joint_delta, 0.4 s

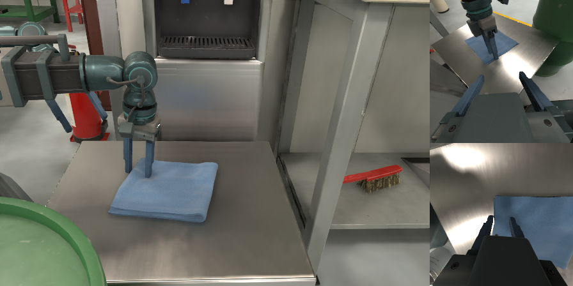R joints 36 31 36 2 -96 -67, 412 -424 449, -6 9 -99, 51 -85 -11, 36. L joints -39 7 14 43 -61 -63, 380 -274 532, 0 -77 -64, -100 0 0, 80. Torso joints 196. Camera 56 -971 909, 64 57 -52, 68 -74 3

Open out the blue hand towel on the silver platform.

R501503503505482500494 T499
